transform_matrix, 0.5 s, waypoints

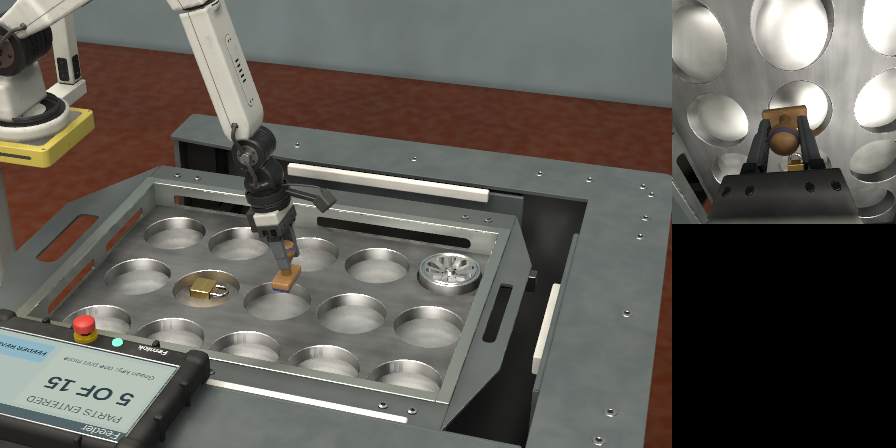R 547 -1 72, 25 0 -97, -1 -100 0, 30. Camera 1084 -1403 1006, -27 82 -50, 95 30 -1
matrix: 0.967 -0.007 0.254 0.547 -0.007 -1.000 -0.001 -0.001 0.254 -0.001 -0.967 0.072; gripper: 0.030

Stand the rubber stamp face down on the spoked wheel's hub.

matrix: 0.957 0.151 0.247 0.724 0.145 -0.989 0.040 0.094 0.250 -0.003 -0.968 0.097; gripper: 0.001
